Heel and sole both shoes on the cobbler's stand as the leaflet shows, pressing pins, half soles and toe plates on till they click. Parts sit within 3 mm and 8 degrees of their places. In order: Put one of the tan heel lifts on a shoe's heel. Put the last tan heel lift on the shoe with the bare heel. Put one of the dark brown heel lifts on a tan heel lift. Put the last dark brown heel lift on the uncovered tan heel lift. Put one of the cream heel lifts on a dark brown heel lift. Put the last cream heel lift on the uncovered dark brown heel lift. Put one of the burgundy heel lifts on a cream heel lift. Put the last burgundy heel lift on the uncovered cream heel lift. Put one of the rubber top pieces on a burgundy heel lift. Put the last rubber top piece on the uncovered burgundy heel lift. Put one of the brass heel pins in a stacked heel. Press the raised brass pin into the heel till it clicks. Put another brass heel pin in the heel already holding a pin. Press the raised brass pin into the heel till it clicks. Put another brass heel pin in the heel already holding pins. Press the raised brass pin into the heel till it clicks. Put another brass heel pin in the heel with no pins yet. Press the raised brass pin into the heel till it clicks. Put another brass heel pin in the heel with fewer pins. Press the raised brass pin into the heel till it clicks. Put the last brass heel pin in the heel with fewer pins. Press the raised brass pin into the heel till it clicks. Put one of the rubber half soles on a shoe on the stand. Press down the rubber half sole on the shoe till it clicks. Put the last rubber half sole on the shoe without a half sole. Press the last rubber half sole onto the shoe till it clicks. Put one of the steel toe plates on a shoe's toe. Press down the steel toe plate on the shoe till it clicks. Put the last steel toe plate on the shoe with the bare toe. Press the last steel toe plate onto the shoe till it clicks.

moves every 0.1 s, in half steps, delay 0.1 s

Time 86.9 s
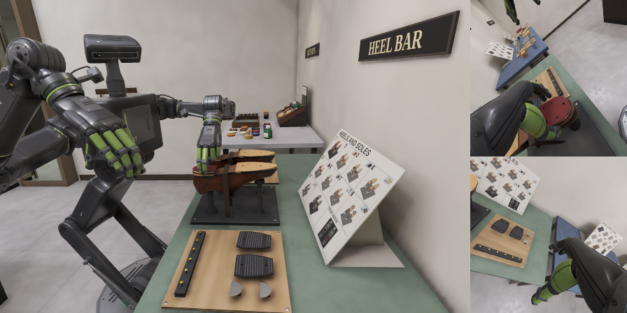C519 R440541361499600500595501468096t515488623i521606624m504606625r487607622l472604602e366547367 L473574446497600497510503599064t515492625i524414626m507414625r490460565l478461559e488543545

L501466506
L507468519l501500500
L518478538
L530488564
L540494586
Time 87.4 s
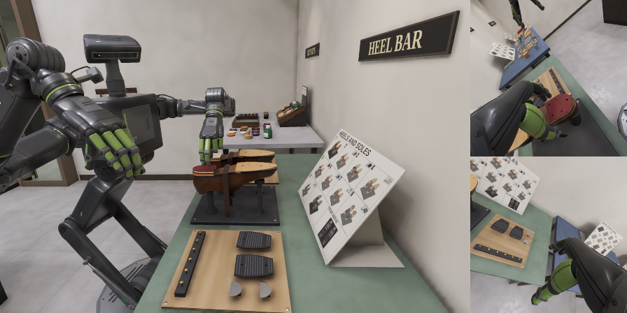C519 R440541361499600500595500468096t515488623i521606624m504606625r487607622l472604602e366547367 L475568452498600497510503599064t515492625i524414626m507414625r490460566l479461559e488541549

L546496595e491500586
L547496599501500498500e485500587
L546494598e481504583
L546496598e476506579
L546496598e472506578
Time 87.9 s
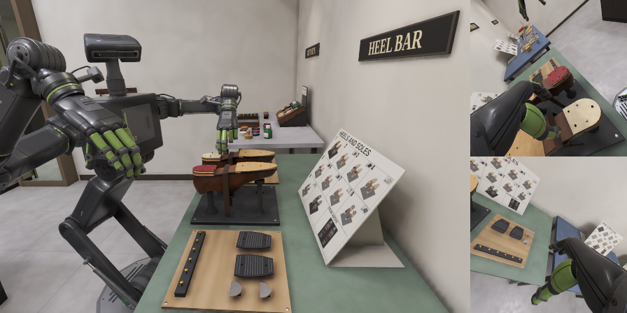C519 R440541362499600500595501468096t515488623i521606624m504606625r487607622l472604602e365547367 L488567477498600497510503599064t515492625i524414626m507414625r490460566l479461559e484542572

L547496599e470504571
L547498599e469504562
L547502597e468504557
L546512595501500498500e468504551
L546522595e466504550
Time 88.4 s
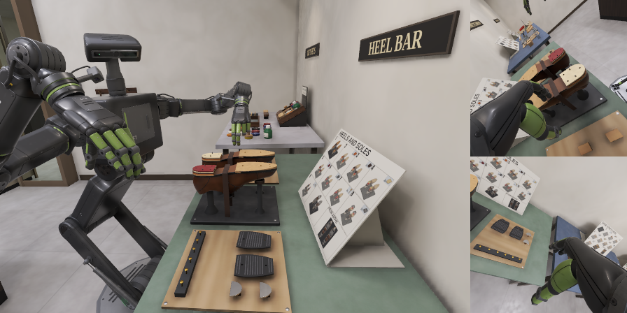C519 R440541362499600500595500468096t515488623i521606624m504606625r487607622l472604602e365547367 L501568504498600497510503599064t515492625i524414626m507414625r490460566l479461559e476543591

L543530593
L542538590
L544542588
L544544588
L544542588501498498500
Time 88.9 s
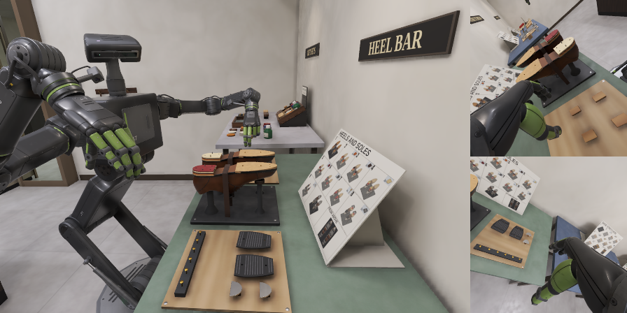C519 R440541362499600500595501468096t515488623i521606624m504606625r487607622l472604602e365547367 L513578528499600497510503599064t515492625i524414626m507414625r490460566l479461559e467546602

L544542588
L542542590
L542542590e497502503
L542544590
L542542590
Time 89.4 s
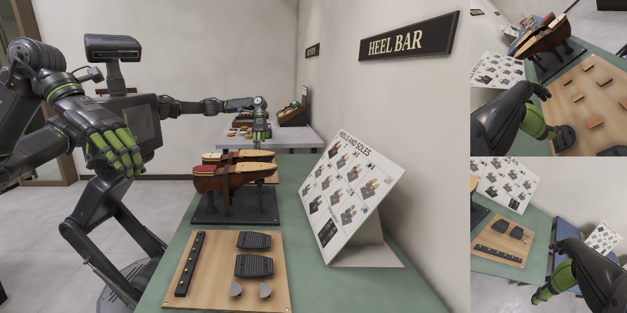C519 R440541362499600500595500468096t515488623i521606624m504606625r487607622l472604602e365547367 L526590552499600497509503600064t515492625i524414626m507414625r490460566l479461559e464548606

L544542588
L543542586
L538542576503500497500
L530540564
L516538540
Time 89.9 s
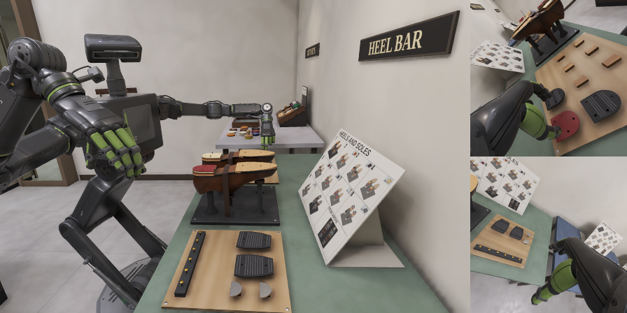C519 R441541362499600500595500468096t515488623i521606624m504606625r487607622l472604602e365547367 L537603577500600497509503600064t515492625i524414626m507414625r490460566l479461559e471552597

L506536518
L502528507
L502518501
L498508499
hold
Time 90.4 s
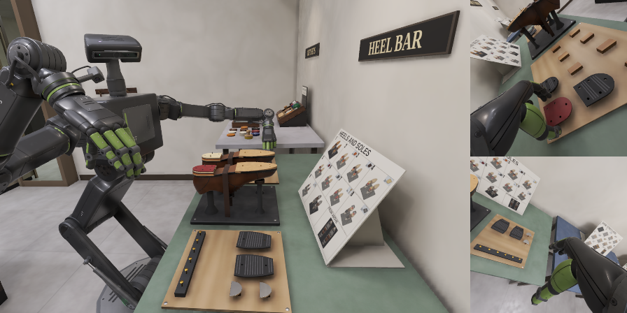C519 R440541362499600500595500468096t515488623i521606624m504606625r487607622l472604602e365547367 L539610579500600498509502600064t515492625i524414626m507414625r490460566l479461559e473554593

hold
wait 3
L498498499
hold
L498498499
hold
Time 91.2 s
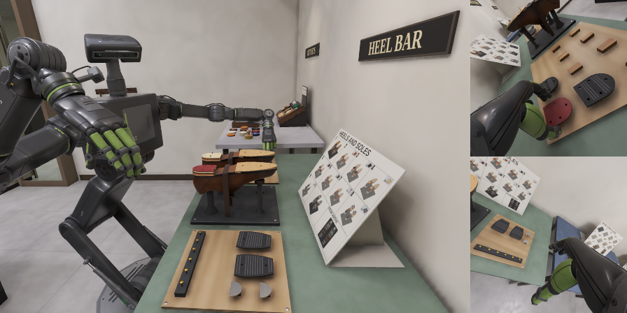C519 R440541362499600500595501468096t515488623i521606624m504606625r487607622l472604602e365547367 L539610579500600498509502600064t515492625i524414626m507414625r490460566l479461559e473554593

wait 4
L497504500
L497510500500502500500
L498512499
L498512499
L497510500
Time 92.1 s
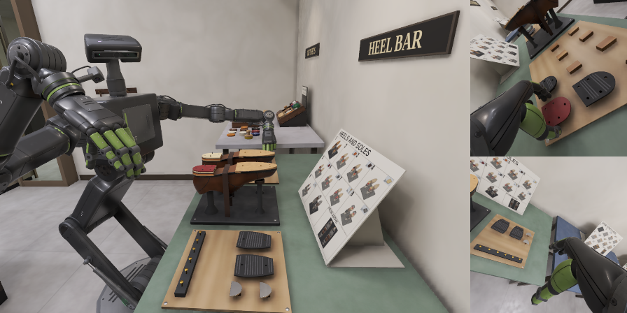C519 R440541362499600500595501468096t515488623i521606624m504606625r487607622l472604602e365547367 L539612578500600498510502599064t515492625i524414626m507414625r490460566l479461559e473555592

L497506500
hold
hold
hold
Lt500489500i500511500m500511500
Lt500496500i500501500m500502500
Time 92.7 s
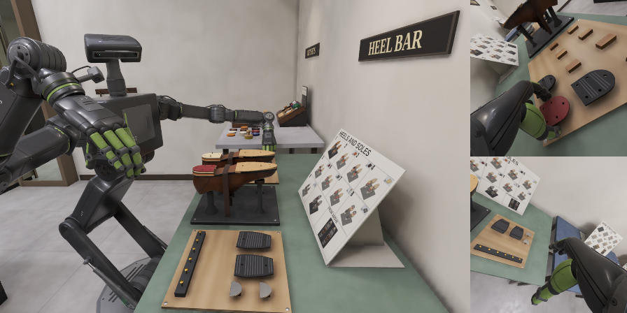C519 R440541362499600500595501468096t515488623i521606624m504606625r487607622l472604602e365547367 L538614578500600498510502599058t515490625i524416626m507416626r490460566l479461559e474556591

Lt500497500i500502500m500503500
Li500501500m500502500
Lt501495499i500505499m500505499r500500498l500500498
Lr500500497
Lt500494500i500503500l500500497
Lr500500497
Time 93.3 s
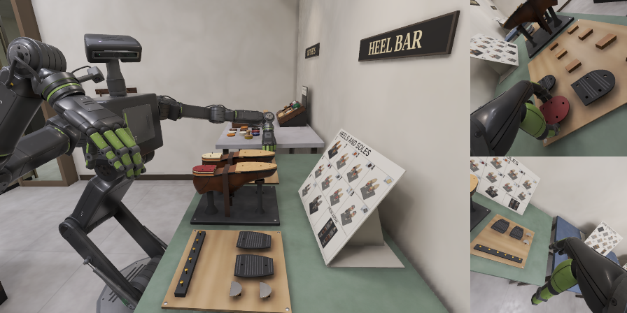C519 R440541362499600500595501468096t515488623i521606624m504606625r487607622l472604602e365547367 L538614578500600498510502599052t515488624i524420625m507420625r490460563l479461558e474556591

Lr500500497l501499498
Ll501499498
hold
L500486500r500499499l500499498
L498466499
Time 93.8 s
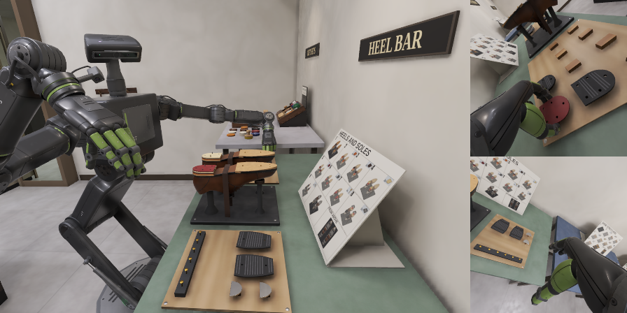C519 R440541362499600500595501468096t515488623i521606624m504606625r487607622l472604602e365547367 L538614578500600498510502599052t515487625i524420626m507420625r490460560l479460554e474556591

L492452491e486478530
L481446476
L466448456
L454452436
L446454421
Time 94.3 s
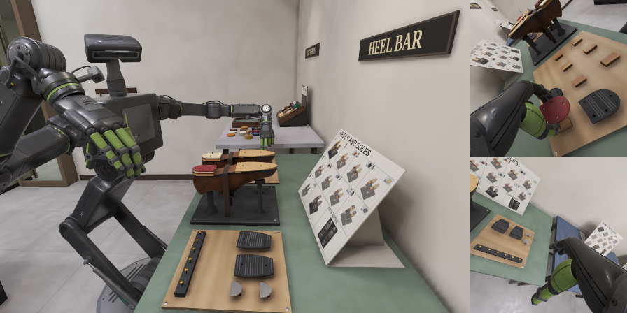C519 R440541362499600500595501468096t515488623i521606624m504606625r487607622l472604602e365547367 L532600569501600499510501600052t515487625i524420626m507420625r490459560l479459553e466551603

L444450414499500502500
L443450416
L443450419
L444452420e492486509
L446452418e502484501
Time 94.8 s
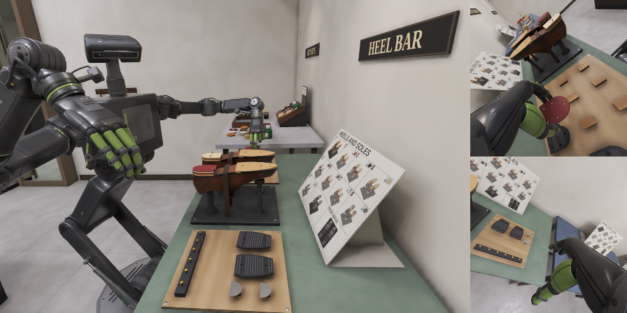C519 R440541362499600500595501468096t515488623i521606624m504606625r487607622l472604602e365547367 L519589548500600499510501600052t515487625i524420626m507420625r490459560l479459553e461548608

L446452418
L446452418
L446452418
L444452417
L444454417
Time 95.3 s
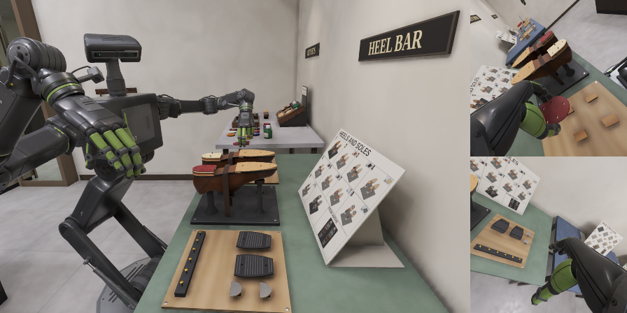C519 R440541362499600500595501468096t515488623i521606624m504606625r487607622l472604602e365547367 L505576526500600499510501600052t515487625i524420626m507420625r490459560l479459553e463545607

L444456417
L443464416499502502500e536488460
L441472414
L441484414
L441494414
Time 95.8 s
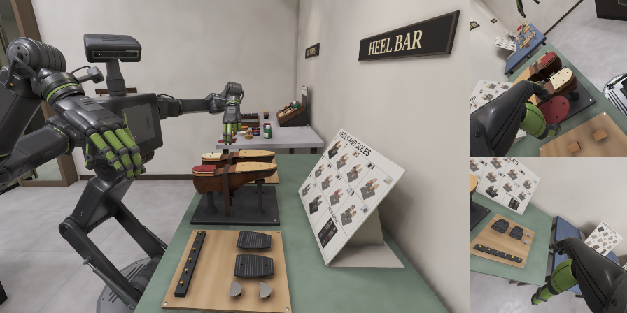C519 R440541362499600500595501468096t515488623i521606624m504606625r487607622l472604602e365547367 L488567500499600498511502599052t515487625i524420626m507420625r490459560l479459553e475543593

L443500419
L450502429
L460506445
L476512467
L487516484e505500488
